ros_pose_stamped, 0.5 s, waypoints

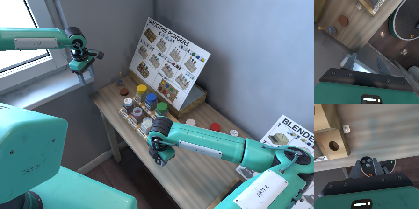R 421 -108 864, 0 0 -100, -49 -87 0, 39. L 615 329 991, 0 0 -100, -100 -1 0, 62. Base. Camera 64 -219 1624, 62 22 -75, 36 -93 2
right_pose: {position: {x: 0.4212, y: -0.1083, z: 0.8643}, orientation: {x: 0.968, y: -0.251, z: 0.000, w: 0.000}}
right_gripper: {position: 0.0389}
left_pose: {position: {x: 0.6151, y: 0.3291, z: 0.9910}, orientation: {x: 0.712, y: -0.702, z: 0.002, w: 0.001}}
left_gripper: {position: 0.0616}
base: {forward: 0.0000, left: 0.0000, turn_left: 0.000}

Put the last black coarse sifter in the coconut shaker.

right_pose: {position: {x: 0.4572, y: -0.0811, z: 0.9409}, orientation: {x: 0.967, y: -0.256, z: -0.001, w: -0.002}}
right_gripper: {position: 0.0369}
left_pose: {position: {x: 0.6150, y: 0.3293, z: 0.9912}, orientation: {x: 0.712, y: -0.702, z: 0.002, w: 0.001}}
left_gripper: {position: 0.0626}
base: {forward: 0.0004, left: 0.0000, turn_left: 0.001}
